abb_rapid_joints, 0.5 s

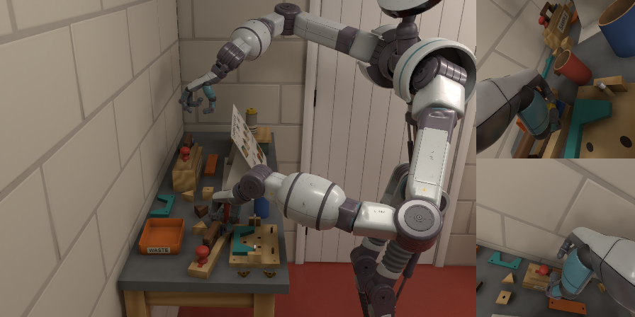R joints 119 43 -114 106 62 -63 91, 758 -149 306, 6 13 -99, 96 -27 2, 23, tips 24 28 133, 25 88 135, 8 54 93. L joints 34 47 -32 103 54 -53 -28, 690 258 40, 29 11 -95, -59 80 -9, 1, tips 23 -42 130, 27 -71 133, 9 -56 79. Torso joints 555. Base. Camera 692 1511 815, -5 -92 -39, -100 6 0
T_ROB_R: MoveAbsJ [119.4,43.1,-114.0,105.5,61.8,-62.7,90.6], vmax, fine, tool0;
T_ROB_R: g_MoveTo 23.2;
T_ROB_R: Set_thumb [24.2,27.6,132.9];
T_ROB_R: Set_index [25.0,88.4,134.8];
T_ROB_R: Set_middle [8.5,54.1,92.6];
T_ROB_L: MoveAbsJ [34.4,46.7,-32.1,103.0,54.0,-52.8,-27.8], vmax, fine, tool0;
T_ROB_L: g_MoveTo 1.3;
T_ROB_L: Set_thumb [22.8,-41.6,130.5];
T_ROB_L: Set_index [27.3,-71.0,133.3];
T_ROB_L: Set_middle [8.6,-55.7,78.8];
Set_torso [554.8];
Set_base [0.0,0.0,0.0];

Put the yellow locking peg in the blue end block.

T_ROB_R: MoveAbsJ [119.6,43.1,-114.0,105.7,61.8,-62.8,90.6], vmax, fine, tool0;
T_ROB_R: g_MoveTo 23.4;
T_ROB_R: Set_thumb [24.3,27.1,133.4];
T_ROB_R: Set_index [24.9,88.5,134.8];
T_ROB_R: Set_middle [8.5,54.3,92.2];
T_ROB_L: MoveAbsJ [34.8,47.2,-31.9,103.7,54.4,-53.6,-27.5], vmax, fine, tool0;
T_ROB_L: g_MoveTo 2.9;
T_ROB_L: Set_thumb [23.2,-40.4,131.0];
T_ROB_L: Set_index [27.4,-71.4,132.8];
T_ROB_L: Set_middle [8.7,-55.4,79.1];
Set_base [0.0,-0.2,0.0];
